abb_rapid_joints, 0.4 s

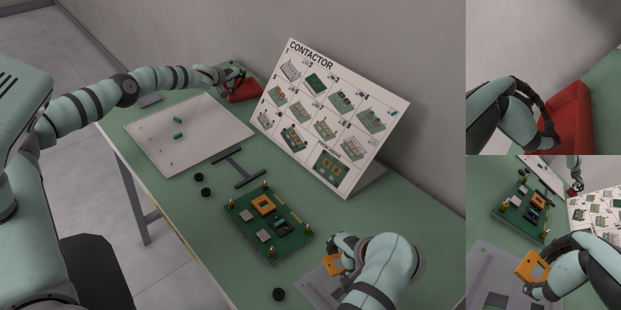R joints 73 61 -50 67 137 -89 -32, 606 -267 931, 0 0 -100, 25 97 0, 38, tips 13 14 104, 18 65 105, 4 65 105. L joints 90 45 -124 25 81 -7 65, 800 458 904, 46 14 -88, -84 -25 -48, 14, tips 14 -21 90, 14 -58 91, 5 -38 52. Torso joints 200. Base. Camera 211 -488 1647, 36 61 -70, 86 -51 0
T_ROB_R: MoveAbsJ [73.1,60.5,-49.7,67.0,137.3,-89.0,-32.3], vmax, fine, tool0;
T_ROB_R: g_MoveTo 38.4;
T_ROB_R: Set_thumb [13.2,13.7,104.2];
T_ROB_R: Set_index [17.6,64.5,105.4];
T_ROB_R: Set_middle [3.7,65.0,105.2];
T_ROB_L: MoveAbsJ [90.2,45.0,-123.7,25.2,81.3,-7.3,65.1], vmax, fine, tool0;
T_ROB_L: g_MoveTo 14.2;
T_ROB_L: Set_thumb [13.5,-20.9,90.3];
T_ROB_L: Set_index [14.2,-57.5,91.5];
T_ROB_L: Set_middle [5.0,-37.9,52.5];
Set_torso [200.0];
Set_base [0.0,0.0,0.0];

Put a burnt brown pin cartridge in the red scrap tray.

T_ROB_R: g_MoveTo 23.6;
T_ROB_R: Set_thumb [13.2,34.7,100.2];
T_ROB_R: Set_index [16.8,51.3,103.3];
T_ROB_R: Set_middle [3.5,57.6,103.4];
T_ROB_L: MoveAbsJ [90.3,45.0,-123.8,25.4,80.2,-7.2,66.3], vmax, fine, tool0;
T_ROB_L: g_MoveTo 18.6;
T_ROB_L: Set_thumb [12.7,-17.2,90.4];
T_ROB_L: Set_index [13.3,-60.3,91.6];
T_ROB_L: Set_middle [5.1,-38.0,52.4];
Set_base [0.1,-0.1,0.0];
